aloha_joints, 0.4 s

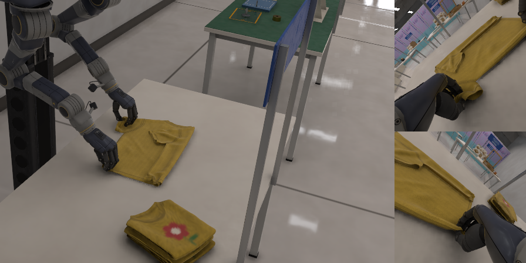R joints 25 -32 -16 114 7 -45 -24, 338 -174 13, 6 0 -100, 99 11 6, 2, tips 17 42 120, 21 58 123, 4 60 123, -12 61 121, -27 63 109. L joints -4 -47 -23 117 -47 -41 48, 241 108 14, 5 -1 -100, -99 -9 -5, 4, tips 16 -42 120, 21 -60 123, 4 -63 124, -13 -63 122, -28 -65 110. Torso joints 654. Base. Camera 1128 -1479 1051, -29 81 -50, 91 40 11
[-0.076, -0.817, -0.405, 2.041, -0.816, -0.724, 0.841, 0.04, 0.016, -0.042, 0.120, 0.021, -0.060, 0.123, 0.004, -0.063, 0.124, -0.013, -0.063, 0.122, -0.028, -0.065, 0.110, 0.441, -0.556, -0.271, 1.988, 0.120, -0.782, -0.424, 0.02, 0.017, 0.042, 0.120, 0.021, 0.058, 0.123, 0.004, 0.060, 0.123, -0.012, 0.061, 0.121, -0.027, 0.063, 0.109, 0.654, 0.000, 0.000, 0.000]

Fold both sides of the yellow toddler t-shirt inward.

[-0.076, -0.817, -0.404, 2.039, -0.816, -0.723, 0.842, 0.13, 0.015, -0.034, 0.123, 0.021, -0.061, 0.124, 0.004, -0.062, 0.125, -0.013, -0.059, 0.122, -0.028, -0.061, 0.110, 0.441, -0.556, -0.270, 1.987, 0.120, -0.781, -0.424, 0.11, 0.016, 0.033, 0.123, 0.021, 0.058, 0.125, 0.004, 0.059, 0.124, -0.012, 0.056, 0.121, -0.027, 0.058, 0.109, 0.654, 0.000, 0.000, 0.000]
